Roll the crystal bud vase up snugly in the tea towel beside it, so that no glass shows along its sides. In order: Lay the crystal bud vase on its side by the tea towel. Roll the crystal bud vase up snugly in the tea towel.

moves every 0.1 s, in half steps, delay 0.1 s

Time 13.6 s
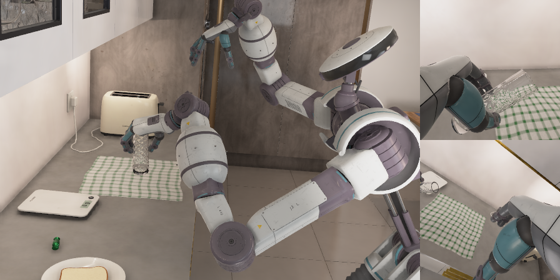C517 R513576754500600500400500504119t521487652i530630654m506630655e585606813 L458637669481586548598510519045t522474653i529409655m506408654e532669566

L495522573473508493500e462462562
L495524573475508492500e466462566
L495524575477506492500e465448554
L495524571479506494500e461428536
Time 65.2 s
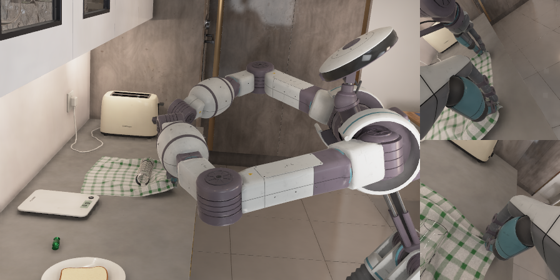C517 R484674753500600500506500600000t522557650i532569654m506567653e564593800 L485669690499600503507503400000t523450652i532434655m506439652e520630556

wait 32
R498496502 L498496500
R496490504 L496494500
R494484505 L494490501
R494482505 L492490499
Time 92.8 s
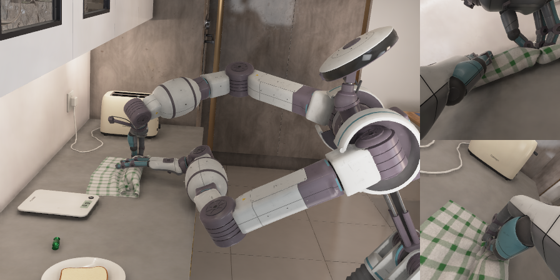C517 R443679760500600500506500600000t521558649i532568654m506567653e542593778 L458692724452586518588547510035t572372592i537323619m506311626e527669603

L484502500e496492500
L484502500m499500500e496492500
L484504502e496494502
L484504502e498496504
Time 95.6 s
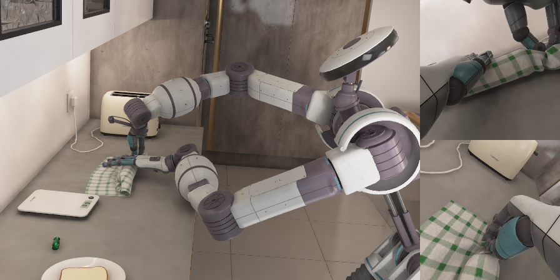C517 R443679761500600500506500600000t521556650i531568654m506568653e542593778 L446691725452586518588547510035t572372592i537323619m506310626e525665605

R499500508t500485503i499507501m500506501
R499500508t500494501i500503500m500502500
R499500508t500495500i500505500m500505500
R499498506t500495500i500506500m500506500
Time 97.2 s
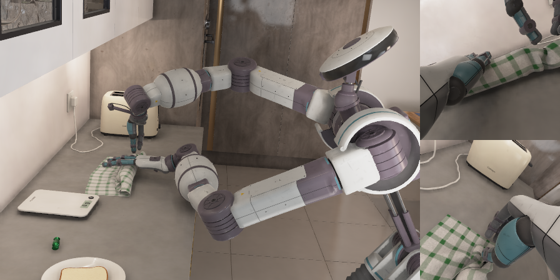C517 R441666764500600500504500600022t521537653i530579654m506579654e544589779 L446691725452586518588547510034t569371592i537323619m506310626e525665605

R498476504500494498500
R497478506500494498500
R498482504500494500500 Lt500501501
R499484506500494500500
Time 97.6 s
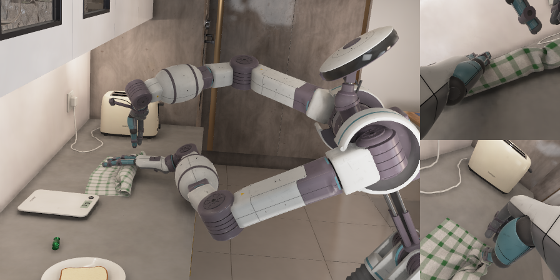C517 R441662765501600500500500600022t521537653i530579654m506579654e545587781 L446691725452586518588547510034t568371592i537323619m506310626e525665605

R500490504500496500500 Lt499500501
R500496502500498500500 Lt501501501
Lt500501500
Lt498500500
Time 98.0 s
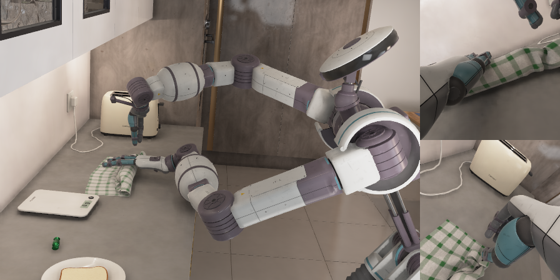C517 R441660765500600500497500600022t521537653i530579654m506579654e546586782 L446691725452586518588547510034t569371592i537323619m506310626e525665605

Lt499500500
Lt499500501
hold
Lt498500501
Rt500499500i500501500m500501500
R500496502500498500500t500497500i500503500m500503500 L496502500
R504492504500494500500t500499500i500501500m500501500 L492502499
R509486505500490500500t500496500i500503500m500503500 L488502499
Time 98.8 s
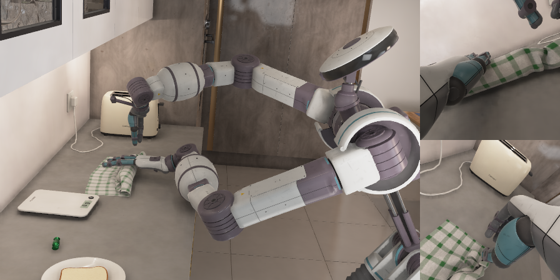C517 R441660765500600500497500600024t521536653i530580654m506580654e547585782 L446691725452586518588547510034t567371591i537323619m506310626e525665605

R511482507500488500500t500499500i500501500m500501500 L486502499
R511478509500486500500t500496500i500504500m500504500 L486502499
R513476511500486500500t501499500i500501500m500501500 L486502497
R515474511500484500500t501496500i500504500m500504500 L486502497
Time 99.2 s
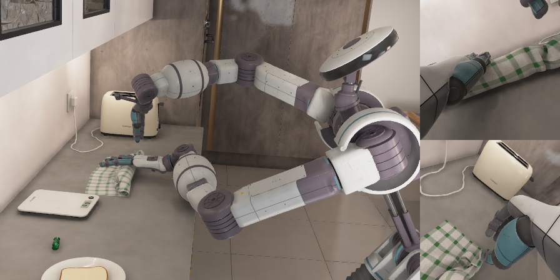C517 R443656767500600500489500599029t521533653i530583654m506583654e550584785 L443691725452586518588546510034t567371591i537323619m506310626e525664606

R517472510500482500500t500499500i500501500m500501500 L484502498t498500501
R519472510500480500500t500496500i500504500m500504500 L484502500
R519470510498480500500t500499500i500501500m500501500 L484502502e496492504
R521470508498478500500t500496500i500504500m500504500 L484504502e494492505
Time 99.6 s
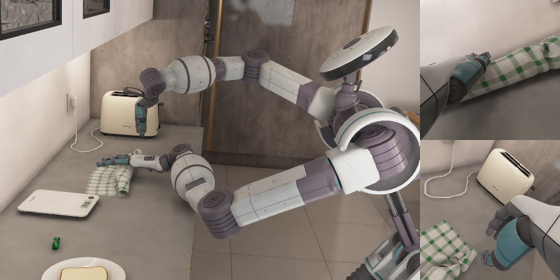C517 R447650769500600501476500597035t521530653i530586654m506586654e557581791 L440691724452586518588547510034t567371591i537323619m506310626e524664606

R523470508500478500500t500499500i500501500m500501500 L482504500e496492504
R525470506500476500500t500496500i500503500m500504500 L482506498e498496504
R525470506500476500500t500499500i500501500m500501500 L482506498e498496504
R527474505500474498500t500496500i500504500m500504500 L484506500e499498506
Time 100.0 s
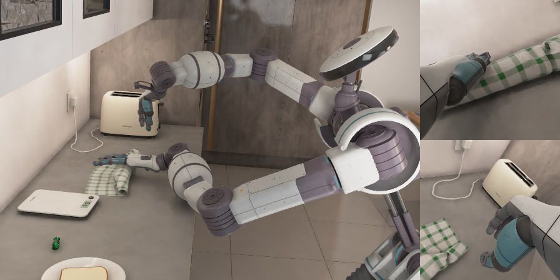C517 R452644770500600500461500592041t521528653i530589654m506589654e565580797 L437690724452586518588547510034t566371592i537323619m506310626e524662607

R526476501498474498500t500499500i500501500m500501500 L482506502e499496508
R524476502498474500500t500496500i500503500m500503500 L480506502e499496508
R524476500500474500500t500499500i500501500m500501500 L480508500t499500501e499496508
R526476499500474500500t500496500i500504500m500503500 L480508500e499496506
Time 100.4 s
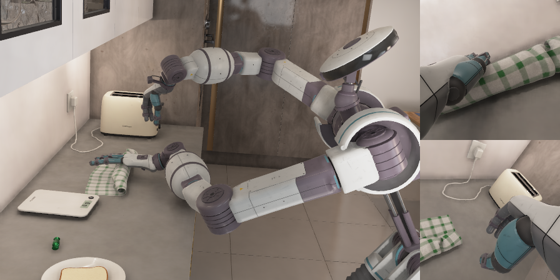C517 R457638771500600500445500583047t521525653i530592654m506592654e574579803 L434690724452586518588546510033t565370591i537323619m506310626e523661608

R528476499498472500500t500499500i500501500m500501500 L480508500t498500501e499494506
R530480499498472498500t500496500i500503500m500503500 L482506500500500500500t500500501
R528476499500474500500t500499500i500500501m500501500 L482506498
R526480499500476500500t501496500i500503500m500503500 L480506498t500500501
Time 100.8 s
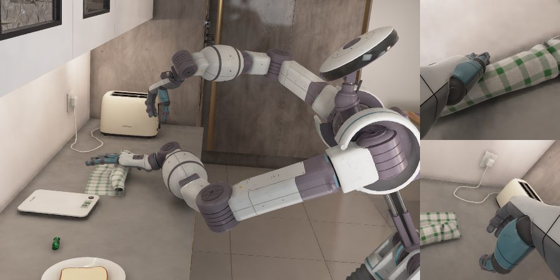C517 R463633770500600500429500571053t521522653i530595654m506595654e583581808 L430690724453586518588546510033t565370592i537323619m506310626e523660609

R526482497498474500500t501499500i499500500m500501500 L480506500t500501501
R526482497498474498500t500496500i500503500m500503500 L480508500t499500500
R526482499500476498500t500499500i500501500m500501500 L480508500t498500500
R526484497500478500500t500496500i500504500m500503500 L480508500t497499500
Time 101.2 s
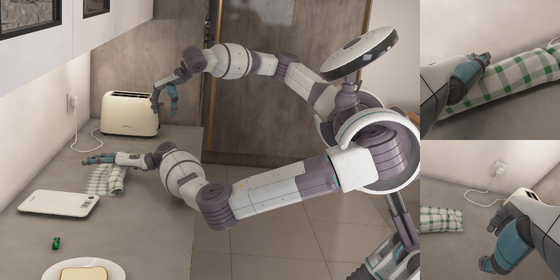C517 R469629770500600500418500557058t521519653i529597655m506597655e592583813 L427690724453586518588546511034t567371592i537323619m506310626e522659611

R523488494498478500500t500500501i500501500m500500499 L480510498
R522490496498480500500t500497500i500503500m500503500 L482510500
R522492496500480498500t500499500i500500499m500501500 L484510500
R520494496500482498500t500496500i500503500m500504501 L484510500
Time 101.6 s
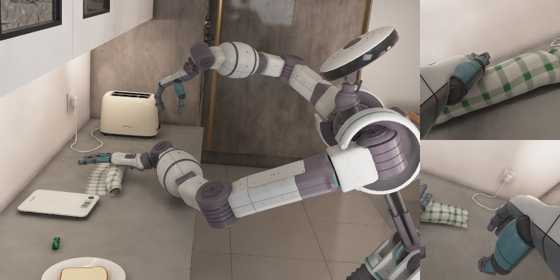C517 R475626769500600500410499543062t521517654i530599655m506599654e598585815 L423690724453586519588546511033t565370592i537323619m506310626e522658612

R518494496500482500500t500499500i500501500m500501500 L486510499
R516496496498484500500t500497500i500504500m500503500 L486510499e497494506
R514496497498486500500t500499500i500501500m500501500 L488510499e496494504
R510498497500490500500t500496500i500504500m500504500 L488510499
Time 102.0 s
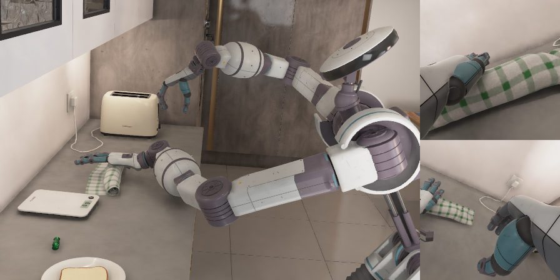C517 R479624768500600501405499531068t521514653i530602655m506602655e603588817 L420690724453586519588545511033t564370592i537323619m506310626e522657613

R508500499500492498500t500494500i500506500m500506500 L488510499t501500500
R504502500500494498500t500491500i500509500m500509500 L488512499
Rt500489500i500510500m500510500
R498502500t500489500i500511500m500511500 L496512500
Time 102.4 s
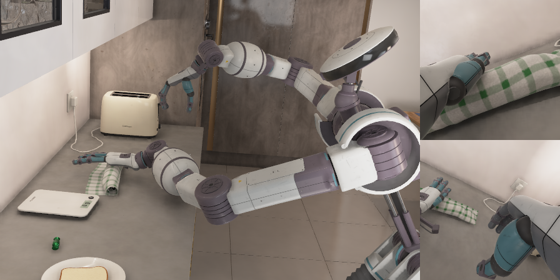C517 R481623767500600501403500525081t521508653i530609655m506609655e605589818 L419690724453586519588546511033t566370592i537323619m506310626e521656614

Rt500489500i500510500m500511500 Lt501500500
Rt500489499i500510500m500511500
Rt501490498i500505500m500510500 Lt501501500
Ri500506499m500507500 Lt501501500
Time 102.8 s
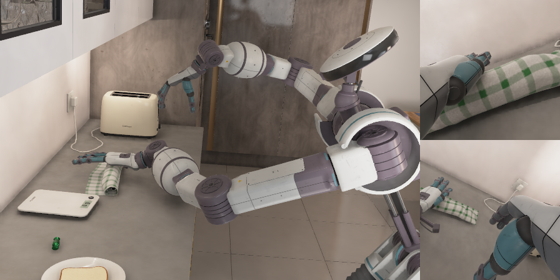C517 R481623767500600501403500525111t521493653i530624655m505623655e605589818 L418690724453586519588546511034t568370592i537323619m506310626e521656614

R494504501 Lt502501500
Lt501501500
Lt499500500
R498502502
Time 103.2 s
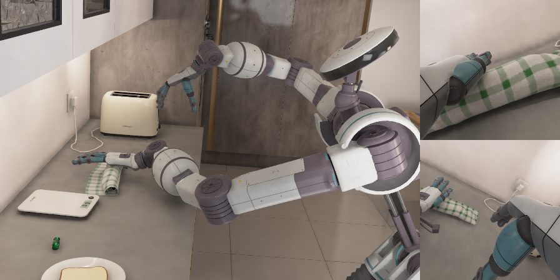C517 R481624767500600501403500525119t522486652i530629654m505630655e605589818 L418690724453586519588546511034t569371592i537323619m506310626e521656614

Lt497499500
hold
Lt498499500
Lt496498500
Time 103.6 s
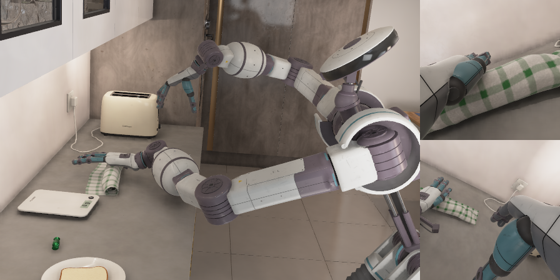C517 R481624767500600501403500525119t522486652i530630654m505630655e605589818 L418690724453586519588546511034t566371591i537323619m506310626e521656614

hold
Lt497499500
Lt501500500
Lt501501500
Lt502501500
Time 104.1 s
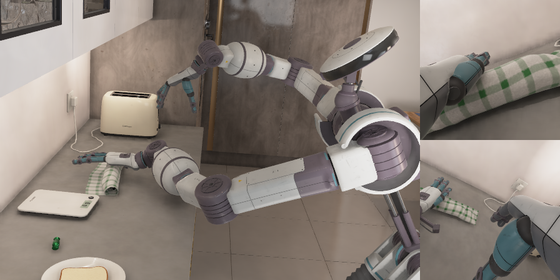C517 R481624767500600501403500525119t522486652i530630654m505630655e605589818 L418690724453586518588546511033t566370591i537323619m506310626e521656614

hold
Lt502501501
hold
Lt500500501
Lt499500500
Lt497499500
hold
